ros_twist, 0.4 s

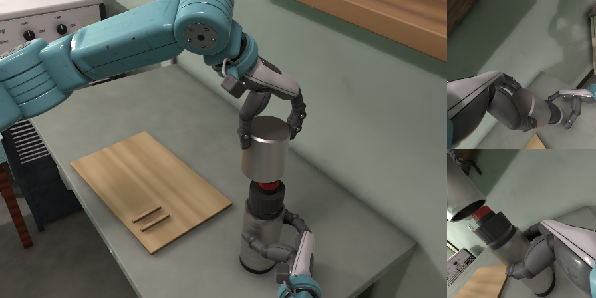R 622 47 104, 1 98 -17, 100 -1 1, 64, tips 15 9 124, 21 88 126, 4 88 125. L 619 61 302, 0 0 -100, -97 26 0, 64, tips 14 -7 124, 21 -85 125, 4 -86 125. Camera 217 -274 673, 54 58 -61, 75 -65 4

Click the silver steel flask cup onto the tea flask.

right_twist: {linear: {x: 0.000, y: 0.000, z: 0.000}, angular: {x: 0.00, y: 0.00, z: 0.00}}
right_gripper: {position: 0.050}
right_thumb: {thumb_x: 0.000, thumb_y: 0.000, thumb_z: 0.000}
right_index: {index_x: 0.000, index_y: 0.000, index_z: 0.000}
right_middle: {middle_x: 0.000, middle_y: 0.000, middle_z: 0.000}
left_twist: {linear: {x: 0.001, y: -0.027, z: -0.040}, angular: {x: 0.00, y: 0.00, z: 0.00}}
left_gripper: {position: 0.049}
left_thumb: {thumb_x: 0.000, thumb_y: 0.000, thumb_z: 0.000}
left_index: {index_x: 0.000, index_y: 0.000, index_z: 0.000}
left_middle: {middle_x: 0.000, middle_y: 0.000, middle_z: 0.000}
